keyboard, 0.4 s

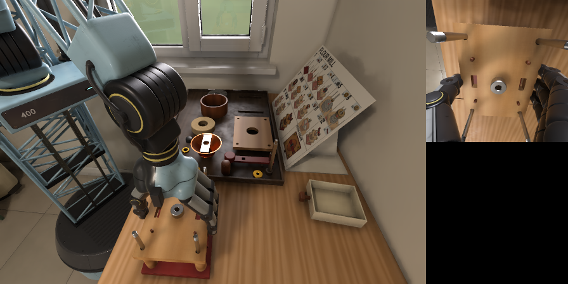R -93 414 237, 0 100 -3, 100 0 -6, 134, tips 0 -77 177, 30 81 179, 0 81 179, -30 80 179. Camera 1364, -2 66 75, 100 3 0

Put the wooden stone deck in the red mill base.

> f9 x15
